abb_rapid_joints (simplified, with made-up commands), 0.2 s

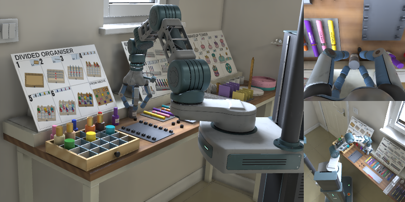R joints 11 62 42 85 0 53 -72, 358 -464 65, 0 0 -100, 100 -1 0, 48, tips 0 -34 158, 34 0 157, 0 33 158, -34 0 157. Torso joints 589. Base. Camera 512 1222 589, -13 -95 -29, -99 12 5
MoveAbsJ [10.7,62.2,42.3,84.7,-0.2,52.9,-72.0], v10, fine, tool0;
g_MoveTo 48.0;
Set_thumb [0.0,-33.6,157.7];
Set_index [33.8,0.0,157.3];
Set_middle [0.0,33.4,157.7];
Set_ring [-33.7,0.0,157.2];
Set_torso [589.2];
Set_base [0.0,0.0,0.0];

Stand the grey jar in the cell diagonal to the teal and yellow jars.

MoveAbsJ [10.5,62.4,42.8,85.2,-0.2,52.0,-72.1], v30, fine, tool0;
Set_index [34.0,0.0,157.3];
Set_middle [0.0,34.0,157.6];
Set_ring [-33.7,0.0,157.1];
